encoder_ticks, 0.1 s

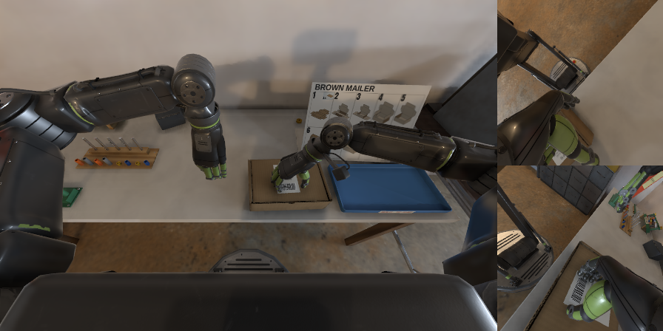R joints 77 53 -92 115 97 -61 -34, 356 -140 804, -8 -16 -98, -5 99 -16, 59, tips 15 10 125, 21 84 125, 4 84 125, -13 85 121, -27 87 109. L joints 90 33 -79 117 96 -100 -105, 393 98 931, 56 -10 -82, 81 -14 57, 96, tips 15 12 123, 21 -106 124, 4 -106 125, -13 -107 122, -28 -104 103. Torso joints 342. Base. Head 0 55. Camera 93 -1 1300, 57 0 -82, 0 -100 0
2927,2650,1004,3358,3156,1352,1664,59,15,10,125,21,84,125,4,84,125,-13,85,121,-27,87,109,3068,2419,1144,3379,3146,912,855,96,15,12,123,21,-106,124,4,-106,125,-13,-107,122,-28,-104,103,342,0,0,2048,2049,2674

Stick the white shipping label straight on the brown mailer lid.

2921,2650,1002,3352,3154,1350,1659,60,15,10,125,21,84,125,4,85,126,-13,85,121,-27,87,109,3068,2418,1144,3375,3145,912,853,96,16,12,123,21,-106,125,4,-106,126,-13,-106,121,-28,-104,103,342,0,0,2048,2048,2673
